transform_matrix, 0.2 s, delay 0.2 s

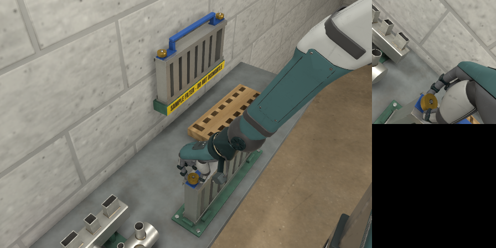R 71 -487 199, 0 1 -100, 0 -100 -1, 10, tips 10 30 125, 21 65 126, 6 45 69. Base. Camera 500 -213 844, -61 -42 -67, -58 82 0
matrix: 1.000 -0.003 -0.004 0.071 -0.003 -1.000 0.005 -0.487 -0.004 -0.005 -1.000 0.199; gripper: 0.010; thumb: 0.010 0.030 0.125; index: 0.021 0.065 0.126; middle: 0.006 0.045 0.069
base: 0.000 0.000 0.000

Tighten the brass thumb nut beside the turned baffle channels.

matrix: 1.000 -0.003 -0.003 0.071 -0.003 -1.000 0.006 -0.487 -0.003 -0.006 -1.000 0.199; gripper: 0.013; thumb: 0.018 0.026 0.125; index: 0.015 0.068 0.125; middle: 0.006 0.045 0.068
